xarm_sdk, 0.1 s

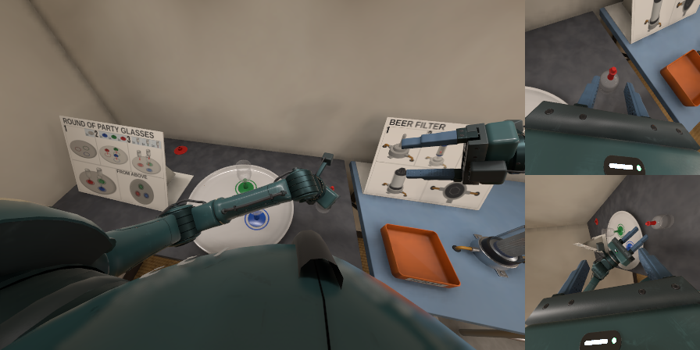R 436 -227 341, 28 80 -54, 5 -57 -82, 88. L 472 -107 140, 55 -45 -70, -64 -77 0, 44. Base. Camera 105 18 599, 64 15 -76, 23 -97 0
right.set_servo_cartesian([435.7, -227.4, 340.8, -123.2, -11.2, -11.9])
right.set_gripper_position(681)
left.set_servo_cartesian([471.6, -106.8, 139.6, -179.9, -45.2, -39.8])
left.set_gripper_position(344)
base.move(0.0, 0.0, 0.0)

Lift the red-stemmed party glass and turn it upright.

left.set_servo_cartesian([479.1, -112.4, 130.4, -179.9, -45.3, -39.8])
base.move(-0.1, 0.0, 0.0)
